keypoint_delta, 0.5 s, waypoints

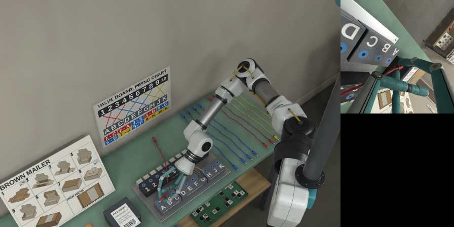R -56 1478 853, -56 63 -54, -40 -77 -49, 38, tips 0 54 154, 11 3 200, -11 3 200. Base. Camera 1565, -1 74 67, 100 2 0

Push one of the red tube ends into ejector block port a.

R448443439574544599583613580t500500500i491498497m510498497 B500500500
